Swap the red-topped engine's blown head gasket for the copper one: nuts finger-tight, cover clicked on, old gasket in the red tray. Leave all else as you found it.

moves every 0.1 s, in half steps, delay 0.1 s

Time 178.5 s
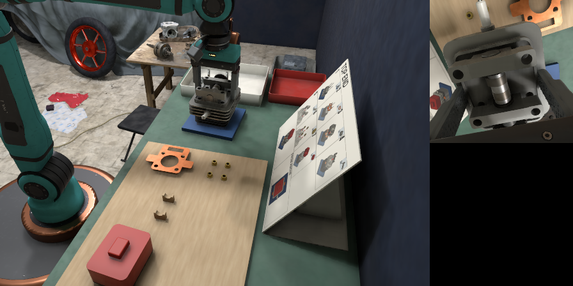C540 R499617434500600500406500534084

R495560351
R493560351
R495562355
R495566357
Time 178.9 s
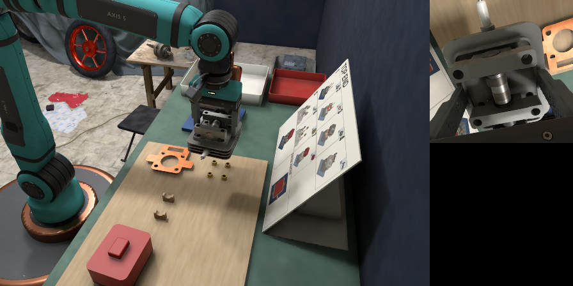C540 R499630407500600500406500534084

R495570363
R496574372
R495576393
R496576418
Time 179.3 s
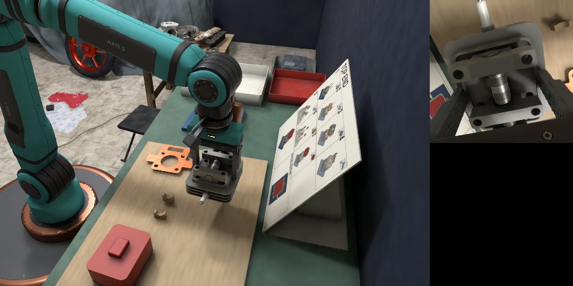C540 R499641389500600500406500534084

R497566450
R497556475
R498540490
R497526499
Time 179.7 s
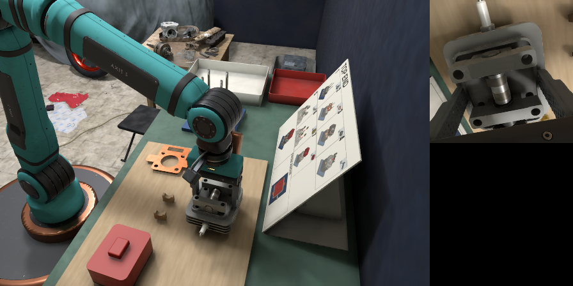C540 R499654380500600500406500534084

R498512501
hold
hold
hold
R498490501
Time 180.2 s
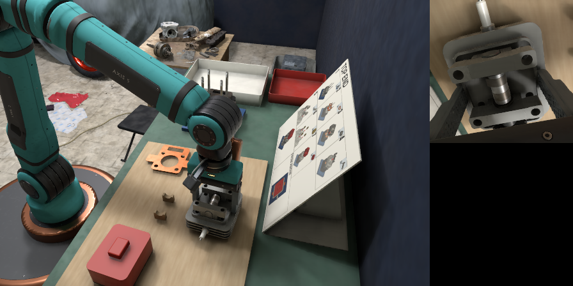C540 R499656380500600500406500534084

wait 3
R499498503500500500514
R499498503500500500512
hold
hold
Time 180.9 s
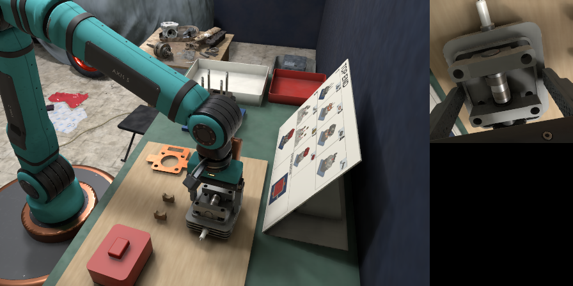C540 R499656380500600500406500534096

hold
R498488501
R498472501
R499446503
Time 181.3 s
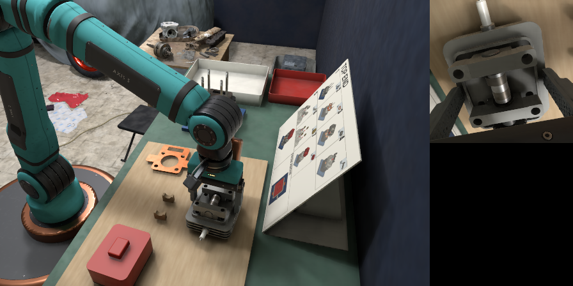C540 R499655379500600500406500534096

R498420505499500498460
R500398523500500500460
R504384547500500500460
R512392585500514500476
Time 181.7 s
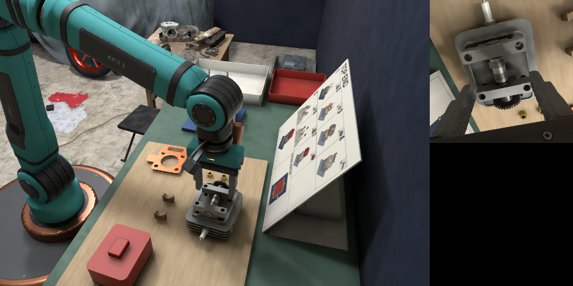C540 R499643381500600500406500534057

R518408619500534500500
R521430646500558500500
R524450660500576500500
R523464667500590500500
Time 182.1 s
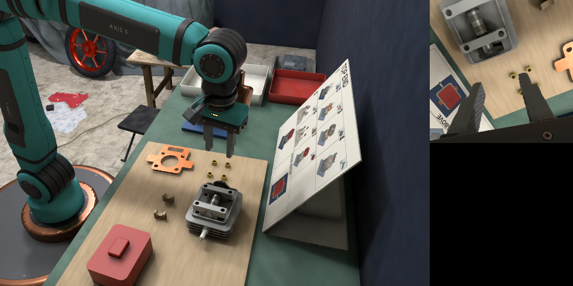C540 R502628403500600500417500556043

R524470670502600499500
R524474671501604499500
R525476671501606498500
R527478672501606498500
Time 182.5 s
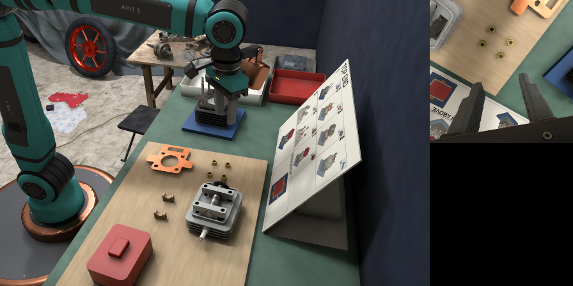C540 R506624426500600499453501588043

R527478671503604499500
R525480666502594499500
R525484660502584500500
R520490644502566500500
